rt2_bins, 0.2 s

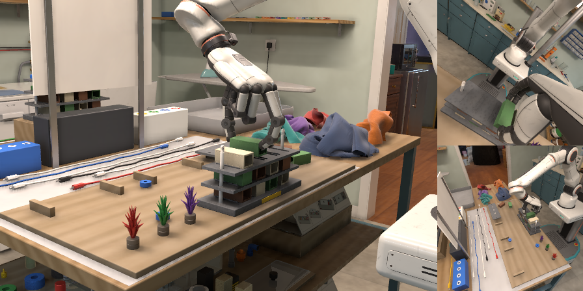R 519 81 1004, 1 0 -100, -100 -1 -1, 70, tips 21 21 177, 34 112 178, 9 112 178, -14 61 80, -31 59 72. Base. Camera -74 975 1233, 59 -78 -23, -79 -61 3

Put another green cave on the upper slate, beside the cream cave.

0 128 128 126 128 128 127 153 128 128 128 128 128 128 128 128 128 128 128 128 128 128 128 128 128 128
